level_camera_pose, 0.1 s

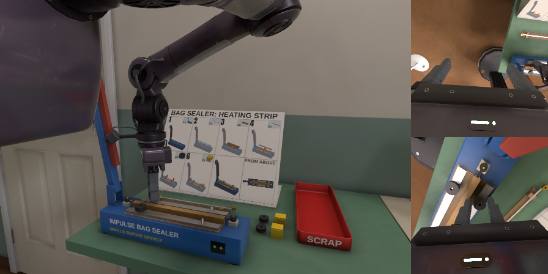R -128 253 600, 0 100 0, -28 0 96, 32. L -389 -5 804, 0 100 0, 94 0 -34, 110. Base. Camera 341, 0 18 98, 100 0 0
R468563400500600500472500596032 L403499451500600500594500466110 B500500500

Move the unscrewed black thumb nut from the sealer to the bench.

R468563400500600500515500599032
